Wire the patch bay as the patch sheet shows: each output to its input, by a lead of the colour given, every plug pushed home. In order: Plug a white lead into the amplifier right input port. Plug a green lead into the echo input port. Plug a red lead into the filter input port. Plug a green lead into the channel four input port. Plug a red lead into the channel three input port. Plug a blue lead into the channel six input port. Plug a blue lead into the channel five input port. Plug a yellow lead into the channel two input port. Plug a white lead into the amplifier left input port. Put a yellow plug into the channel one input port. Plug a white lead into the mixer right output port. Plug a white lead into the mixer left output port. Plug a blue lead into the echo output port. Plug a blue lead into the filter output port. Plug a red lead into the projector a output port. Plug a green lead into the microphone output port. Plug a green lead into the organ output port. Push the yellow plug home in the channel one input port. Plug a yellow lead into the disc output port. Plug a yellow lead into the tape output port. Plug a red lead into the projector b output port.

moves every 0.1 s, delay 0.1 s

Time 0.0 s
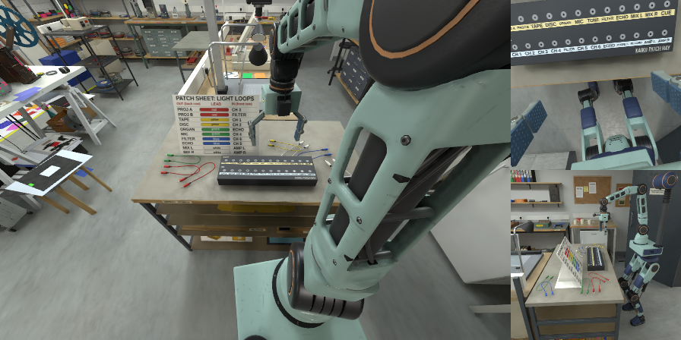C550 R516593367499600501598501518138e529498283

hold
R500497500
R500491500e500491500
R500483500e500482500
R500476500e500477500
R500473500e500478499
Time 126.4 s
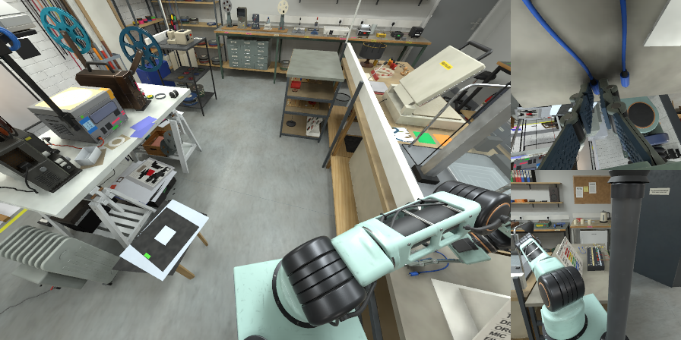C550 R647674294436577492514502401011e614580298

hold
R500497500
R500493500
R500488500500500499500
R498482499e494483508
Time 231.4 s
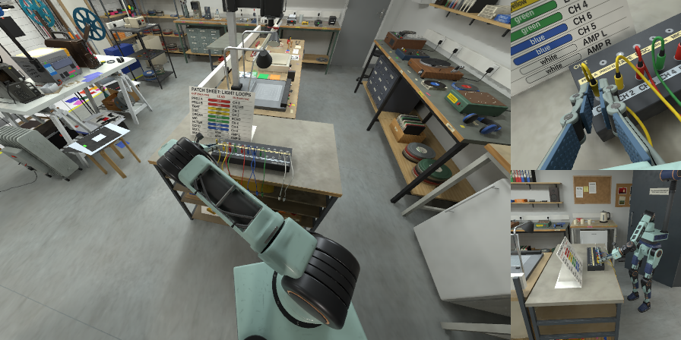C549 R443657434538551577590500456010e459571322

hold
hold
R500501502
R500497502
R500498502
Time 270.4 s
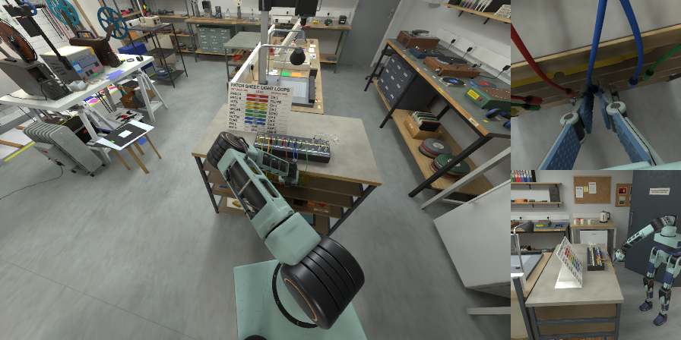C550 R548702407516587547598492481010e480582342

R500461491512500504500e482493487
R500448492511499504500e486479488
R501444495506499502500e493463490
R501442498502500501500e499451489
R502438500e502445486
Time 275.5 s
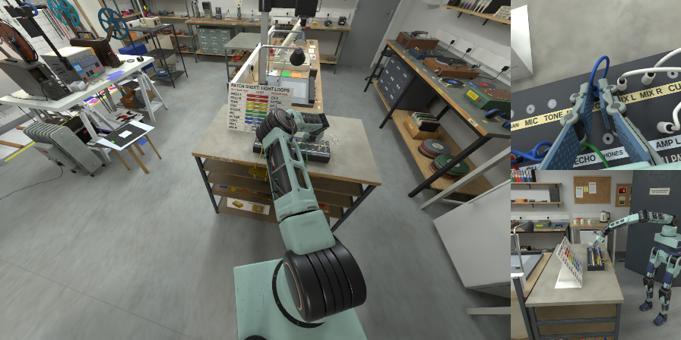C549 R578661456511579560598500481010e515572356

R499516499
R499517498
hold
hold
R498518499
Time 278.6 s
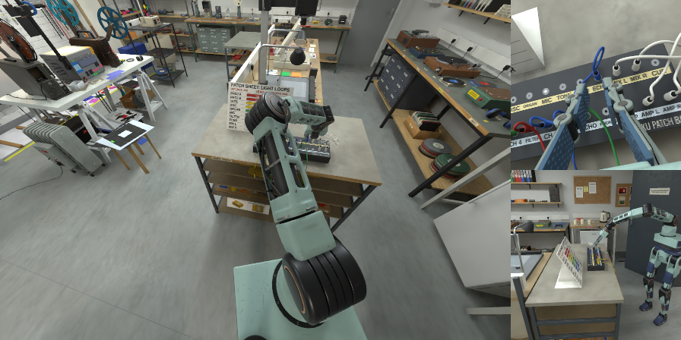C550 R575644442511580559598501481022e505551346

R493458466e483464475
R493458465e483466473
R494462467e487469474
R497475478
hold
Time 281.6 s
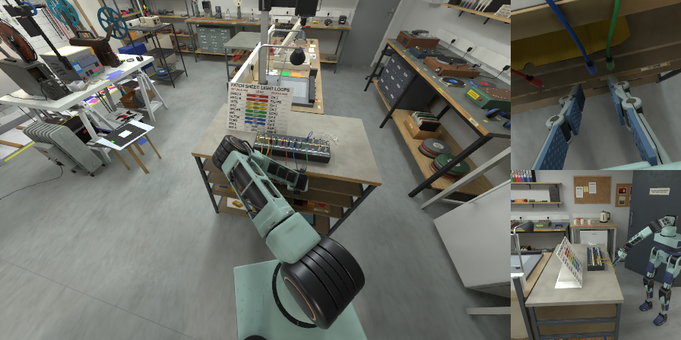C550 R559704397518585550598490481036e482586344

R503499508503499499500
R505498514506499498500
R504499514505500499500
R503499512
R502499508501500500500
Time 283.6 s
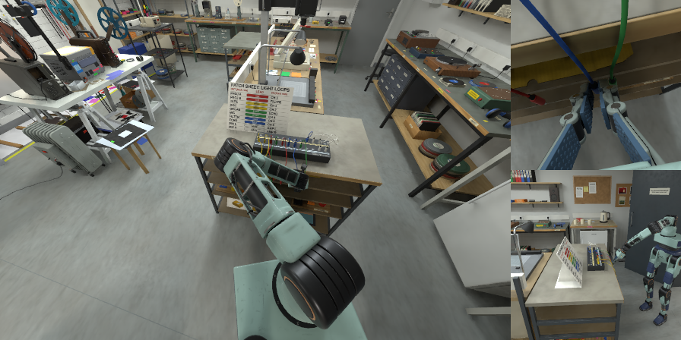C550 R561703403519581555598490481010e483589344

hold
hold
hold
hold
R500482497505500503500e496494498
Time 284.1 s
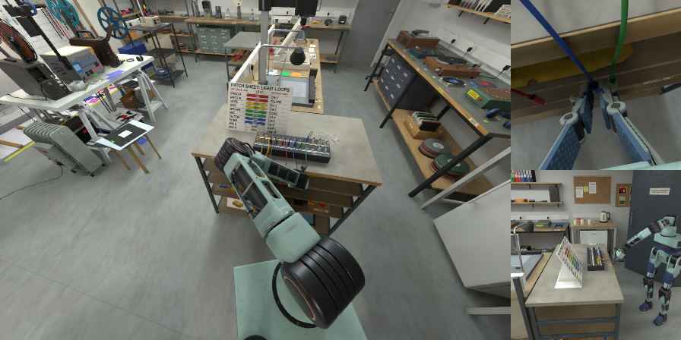C550 R561703403519581555598490481010e483589344

R500462493509499506500e496485498
R500448492508499506500e498471498
R500443494505500504500e499459496
R499441498502500502500e498450492
R500439500e499446488
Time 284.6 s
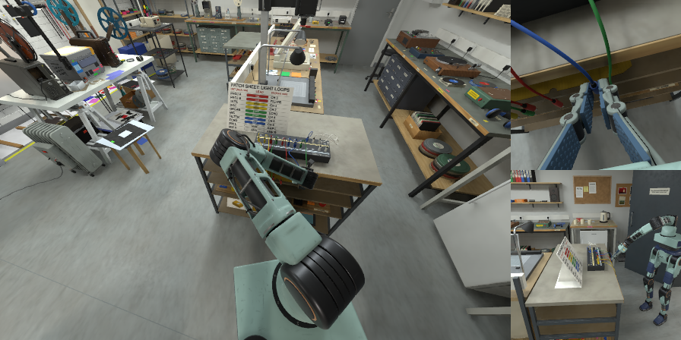C550 R561680400513576564598499481010e481572342

R501439504e502445485
R501439508e504445482
R501440513e506448480
R502442517e508453479
R503447523e510461482
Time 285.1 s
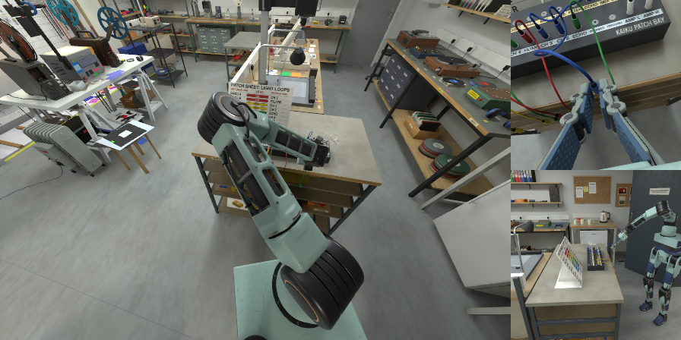C550 R561647404512576564598500481010e484544332

R504453529e512471487
R505462536e513483496
R507469543e514495505
R508477551e515506515
R508485555e516516521
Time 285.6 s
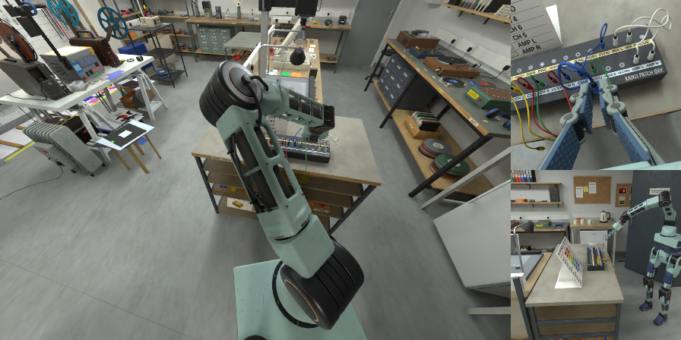C550 R564626423512577563598499481010e491537332

R508492555e518522524
R507498552502500500500e519524524
R506507546e518526523
R505516537e516527520
R503526525
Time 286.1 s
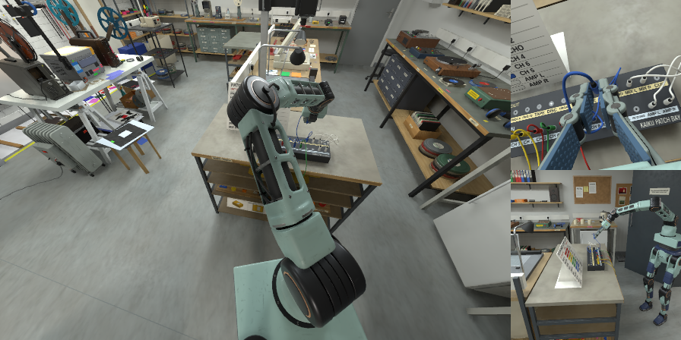C550 R568624450513576563598499481010e501551344

R502534516
R501538509
R499540504
R500539500
R500535499e501519506
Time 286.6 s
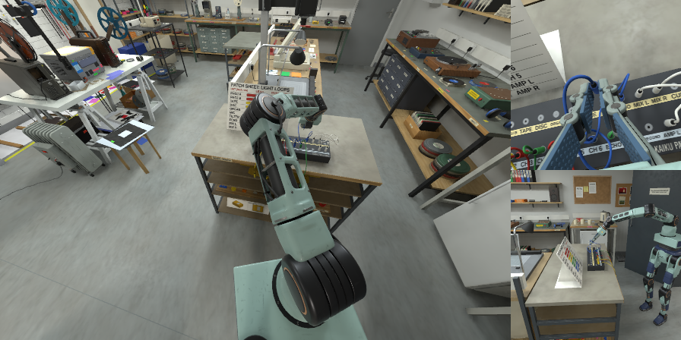C550 R569643456513576564598500481010e505561350

R500532498e499519505
R499529498
R500517498
hold
hold
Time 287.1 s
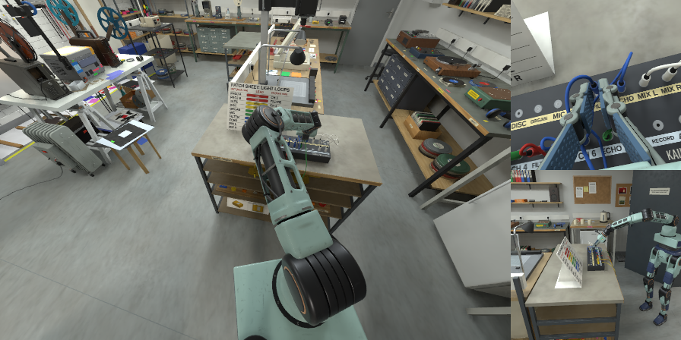C550 R569656456513575564598500481010e505568351

R500500500
hold
R499503500501500499500
R499506500502500499500
R499508500
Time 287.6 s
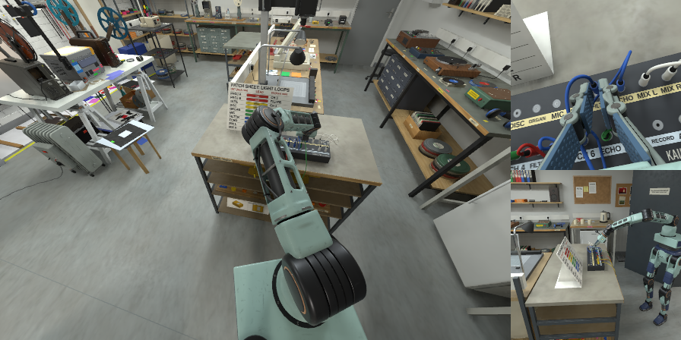C550 R569658456513575565598499481010e505569352

R500507500
hold
hold
hold
R500507500
R500512500
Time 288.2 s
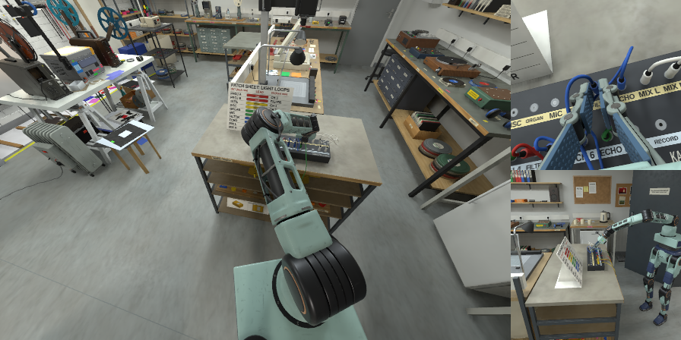C549 R569660456513574566598499481010e505570352

R500515500
R500516500
R500515500
hold
R500514499
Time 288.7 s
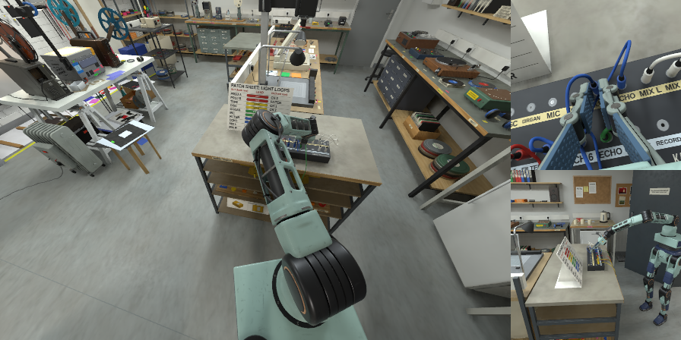C549 R569661457514573567598499481010e505571353

hold
hold
R500515498
R499516497
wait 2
R499517499
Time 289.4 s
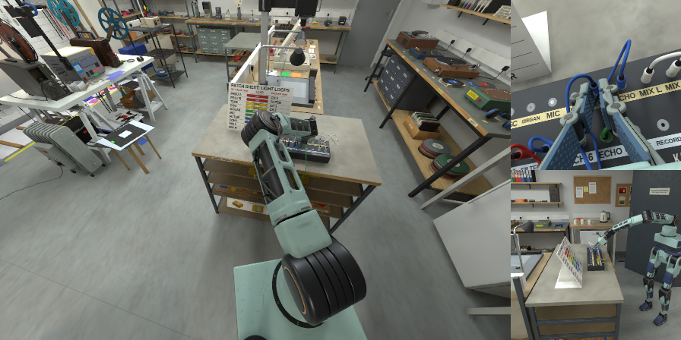C549 R569661456514572568598499481010e504571353

R498517499
R500517499
R501517499
R501517500
R500517500
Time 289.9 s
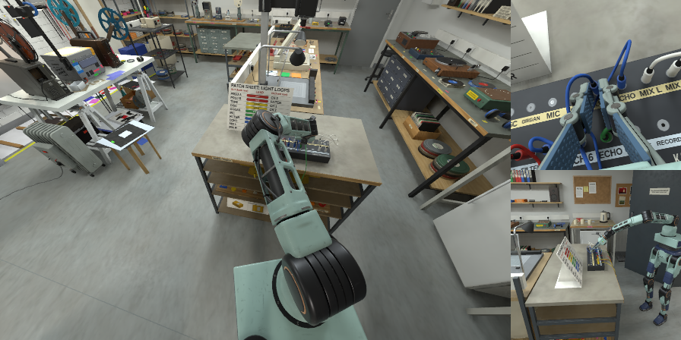C549 R569661457514572568598499481010e505571353

R499517498
R499517496
hold
R499517498
hold
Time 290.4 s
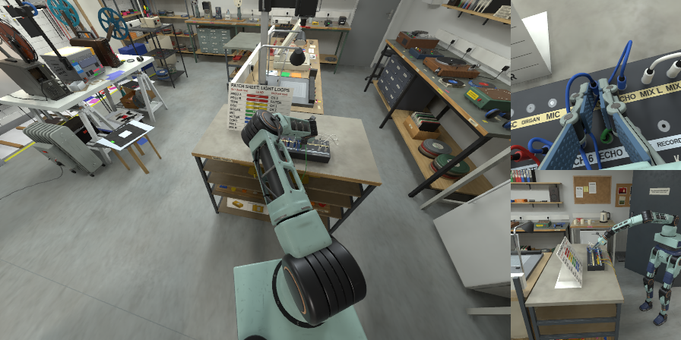C549 R569661457514572568598499481010e505571353

hold
R500509498
R500502498e500500500
R500500498e500499500
R500500498499500500514
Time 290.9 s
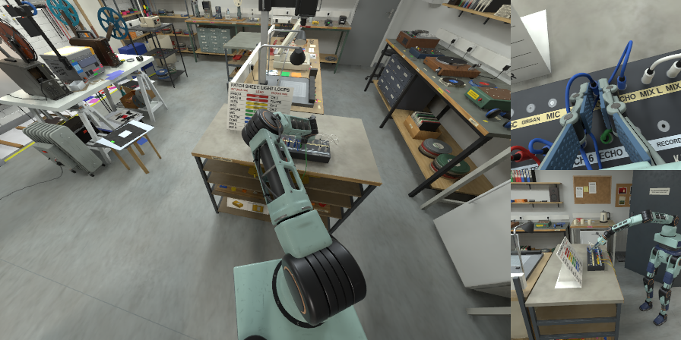C550 R569661456513574566598499481010e505571352

R500501498499500500511
R500501498
hold
R500498499
R498491493
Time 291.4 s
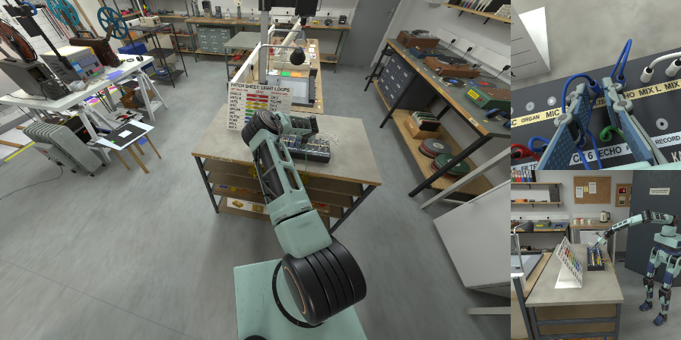C550 R569661455513574565598499481021e505570352

R496482486
R494473478
R494469472e482470485
R493466467e480467481
R492462463e481463477
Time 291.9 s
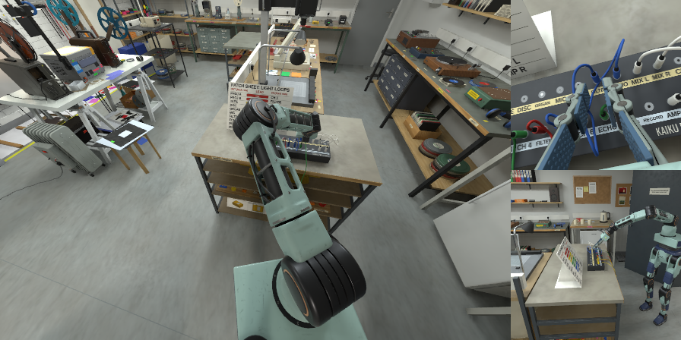C550 R566649445513574566598499481022e496556345

R492461461e483461474
R492461461e485461471
R492462461e487462469
R492465464e490465468
R495478477e495478479
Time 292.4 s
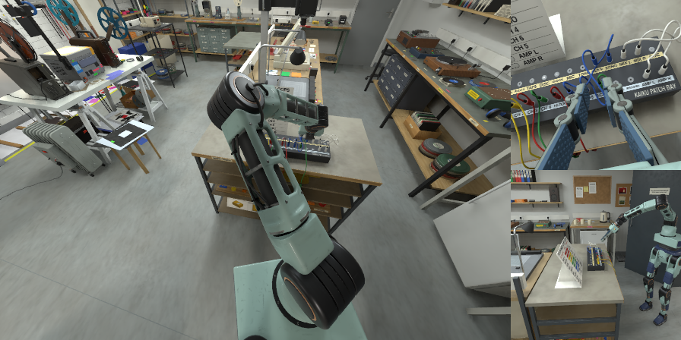C550 R562628424514574566598499481022e488536329

R498493492e499492493
hold
R500500501
R501501502500500500494
R505511514
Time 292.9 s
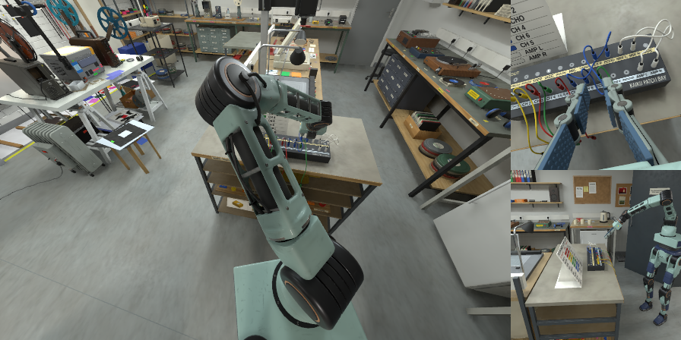C550 R561624420513574565598499481022e488534327

R510523527499500501500e511524526
R513529534e515530530
R513528533499500500500e517530528
R511527531499500500500e517529525
R509526528e516527521
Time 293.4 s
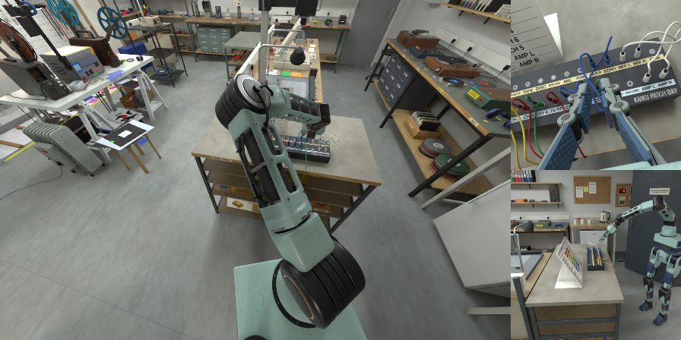C550 R567636435513576564598499481016e496548341

R508525524500500500500e514525517
R505523519e511523514
R502521515e507520510
R499519513e505517508
R496516512e503514506
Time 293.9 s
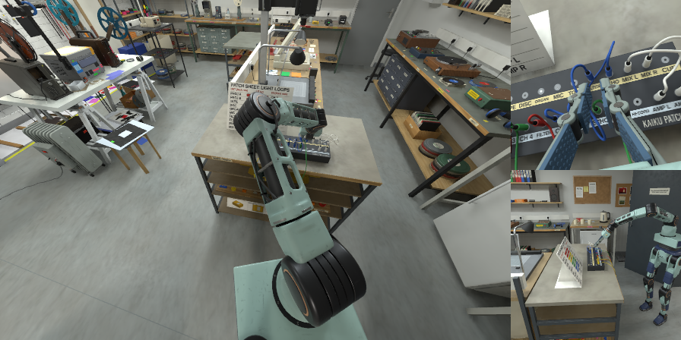C550 R570649446513576563598499481016e502560348

R493513510e501511504
R495507506e499507502
hold
hold
hold
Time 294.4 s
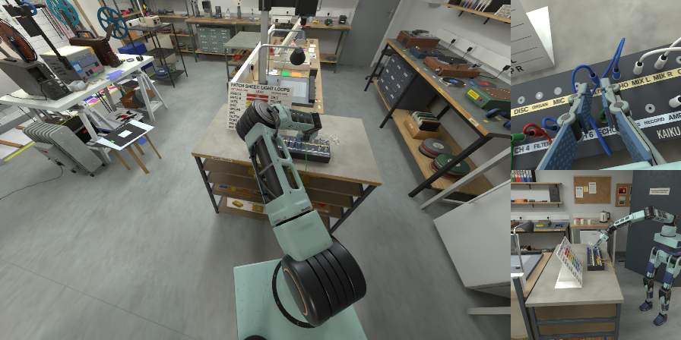C550 R568654450513576564598499481016e502563349

R501503507
R502507513
R503510515
R503509514
R503507514
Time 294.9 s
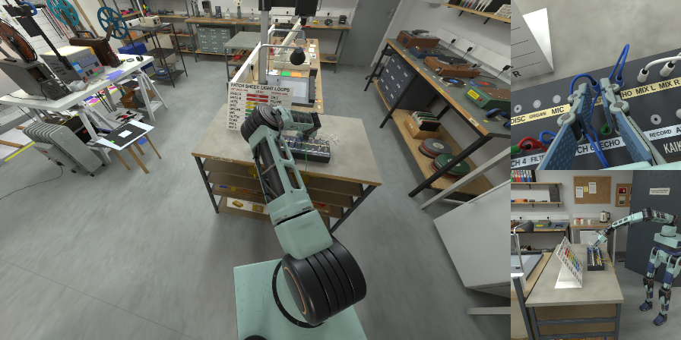C550 R569657455513576563598499481016e506568352

R503507513
R502506513
R502506511
R502507508
R501508504
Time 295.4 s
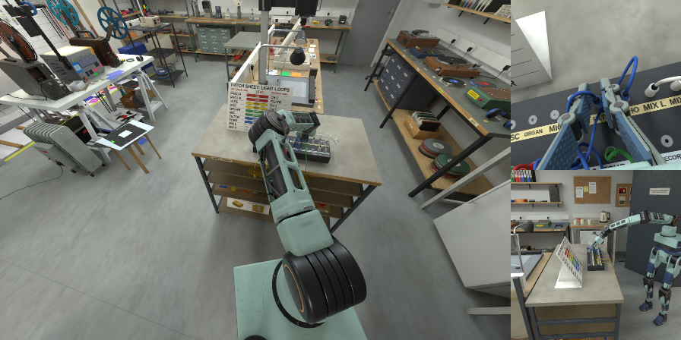C550 R570661462513576563598499481016e510573354

R501506501
hold
R499499496
R498500491
R497500489
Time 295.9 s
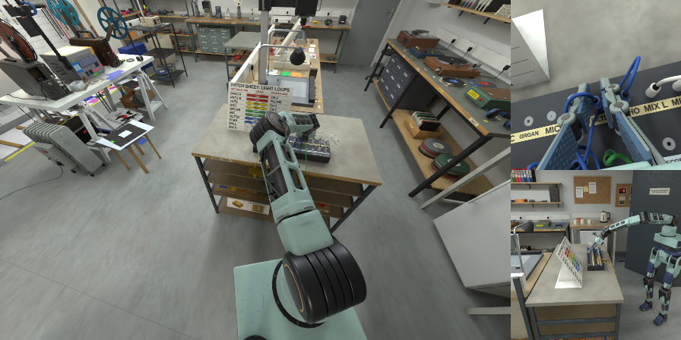C550 R570662460513576564598499481016e509573354

R497500489e491496497
R497500489e491496497
R497500488e492495497
hold
R499500497
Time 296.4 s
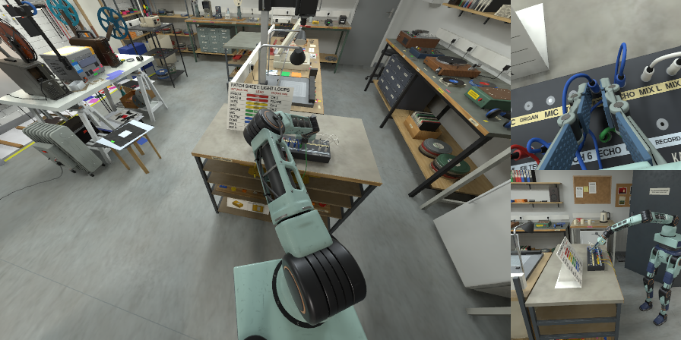C550 R569662455513576564598499481016e506570352

R500497500
R500494501
hold
R500498500
hold
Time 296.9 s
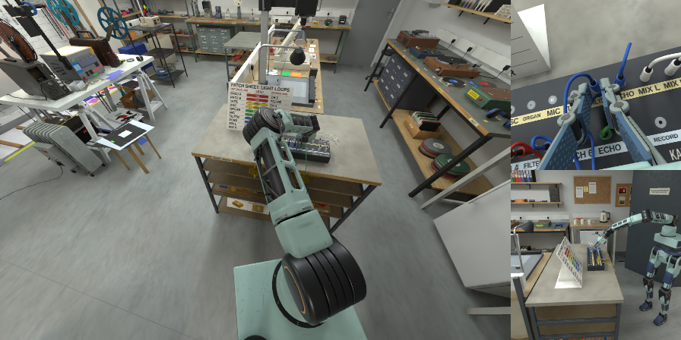C550 R569660455513576564598499481016e506569352

hold
hold
R500500501500500501484
hold
R501500500500500500500
hold
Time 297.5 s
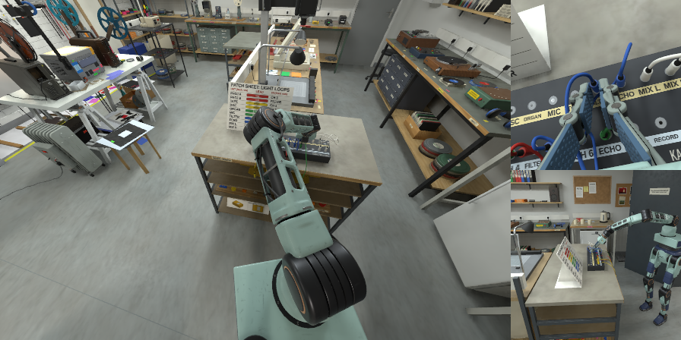C550 R569660455512576564598500481011e506569352

hold
hold
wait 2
R500502500
R500505500
R500509500
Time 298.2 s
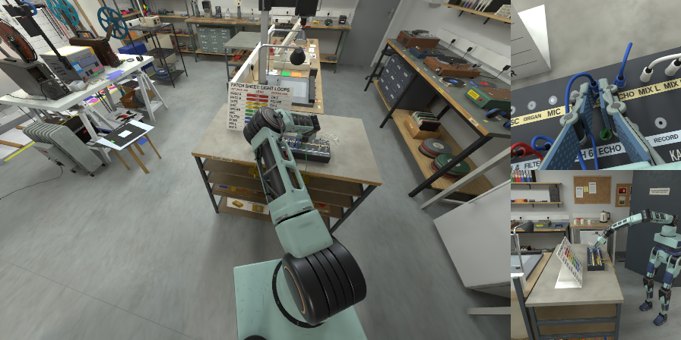C550 R569660455512576564598500481010e506569352

R500514500
R500514500
hold
hold
R500505500
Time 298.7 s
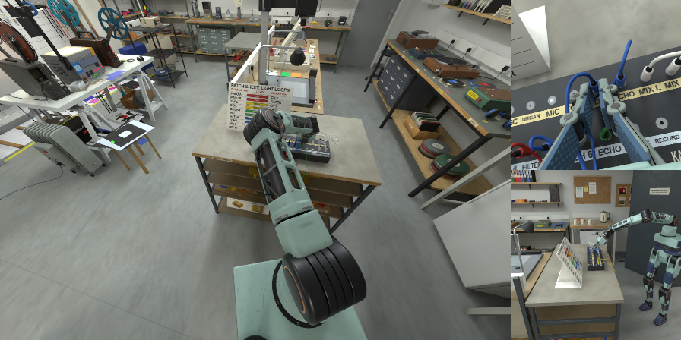C549 R569661456512575565598500481010e506570353

R500500501
R500499500
R500499500499500500515
R500499500500500500511
hold
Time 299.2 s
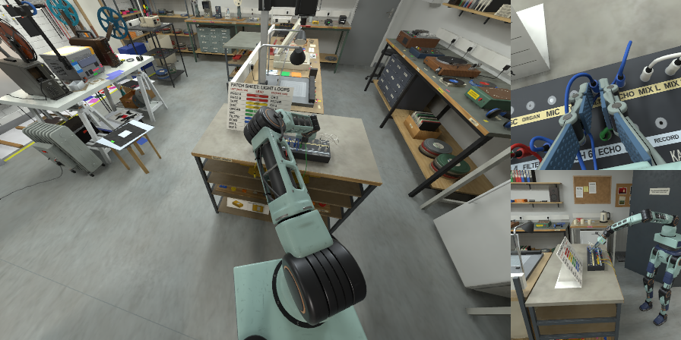C550 R569661455512576563598500481021e506569352

hold
R499499499
R498491494
R497482487e489485494
R495473478e483476489
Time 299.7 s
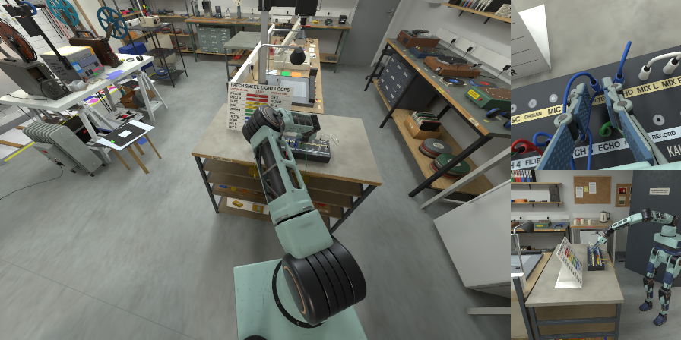C550 R568657452512576564598500481022e504566351

R494468472e482469485
R493463467e481463480
R493461464e482461477
R492460462e484461474
R492460462e485461471
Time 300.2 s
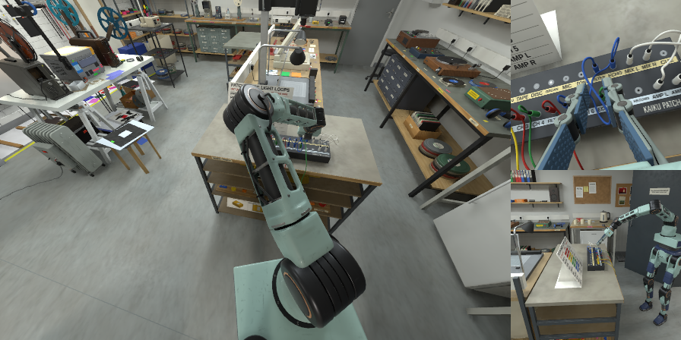C550 R564637435512576564598500481022e494546339

R493461462e488462469
R494463464e490465468
R496477477
hold
hold
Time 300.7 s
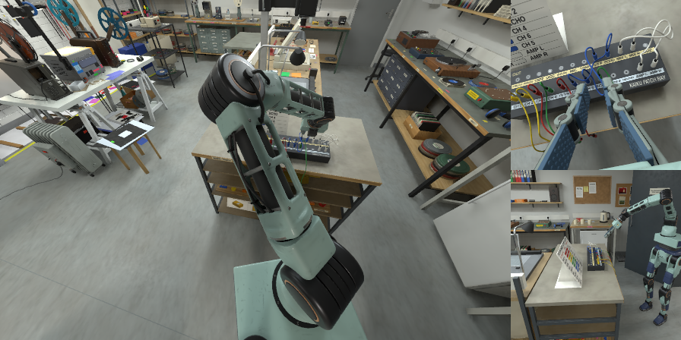C550 R562622421512576564598500481022e490532327

hold
R492511481499494500514
R484523462498489500500e497493492
R480528457498488501500e495497494
R480530459497488500500e495501498
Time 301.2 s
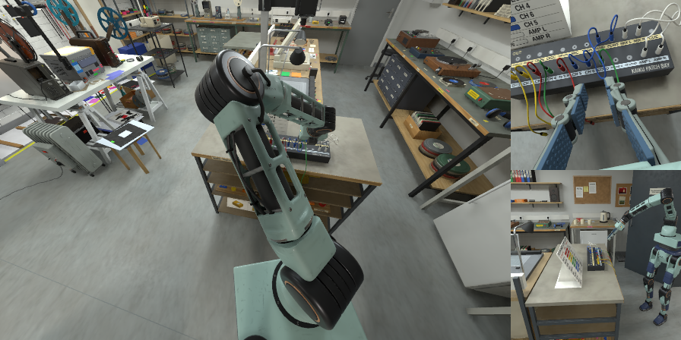C550 R556630408504577563600500493036e489531325

R480534465497489500500e495507503
R480537472498491500500e494515509
R480542480498493501500e492523514
R480546487498494501500e491531518
R481549495498495500500e490537519
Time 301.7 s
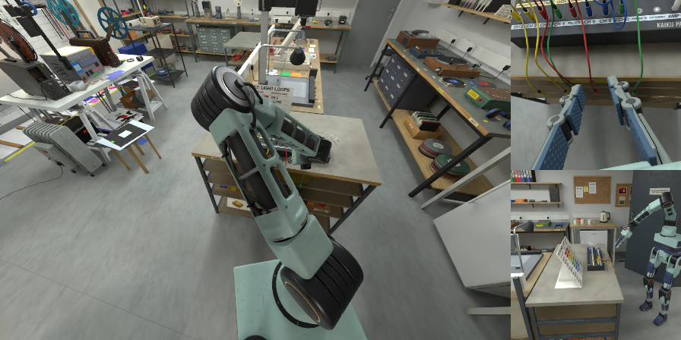C550 R545651395494579561600500509036e484541330

R481552500499497500500e489541518
R481552503499498500500e489543515
R481551505499498500500e489543512
R482550506500498500500e491542510
R483549507500498500500e493541508
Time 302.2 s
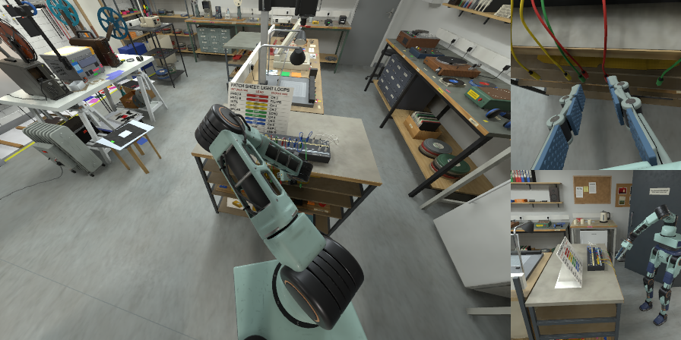C550 R535680396491580559599500515036e478564338

R485545508e495537506
R486543510500499500500e496536504
R490537513e500531505
R494529514e503524505
R497516510e503514503
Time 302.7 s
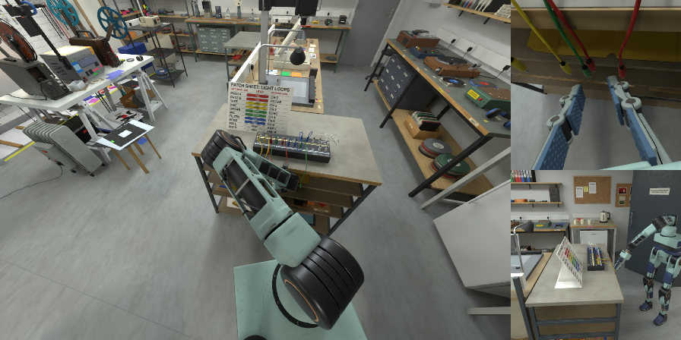C550 R529701402490580559599500516036e478582341

R499506503e501505501
hold
hold
R500501510499500500483
R500503519
